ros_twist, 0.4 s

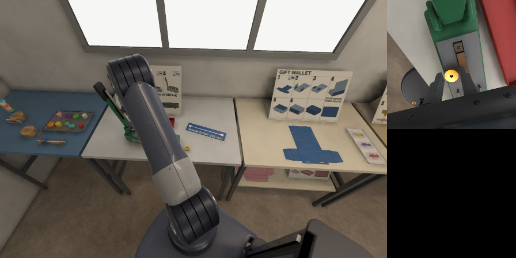R 541 -195 834, 0 0 -100, 39 -92 0, 32. Base. Camera -12 91 1551, 38 -51 -77, -80 -60 0

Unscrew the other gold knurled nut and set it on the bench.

twist: {linear: {x: 0.000, y: 0.000, z: 0.000}, angular: {x: -0.01, y: -0.01, z: -0.58}}
gripper: {position: 0.013}
cmd_vel: {linear: {x: 0.000, y: 0.000}, angular: {z: 0.000}}
